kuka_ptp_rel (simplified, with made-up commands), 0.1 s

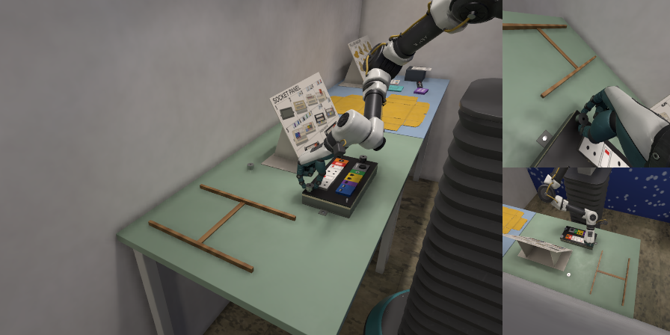R joints -44 43 115 -6 -73 107, 196 -480 65, 0 0 -100, 27 -96 0, 9, tips 12 30 124, 19 63 126, 7 44 69, -10 41 63, -21 41 56. Torso joints 454. Base. Camera 963 -96 599, -69 -54 -48, -60 80 -4

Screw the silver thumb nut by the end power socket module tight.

PTP_REL {A1 0.04, A2 -0.03, A3 0.00, A4 -0.01, A5 -0.03, A6 -0.05}
GRIP(0.0)
SET_thumb({thumb_x -1.7, thumb_y -8.0, thumb_z 2.4})
SET_index({index_x -1.8, index_y 7.8, index_z 2.8})
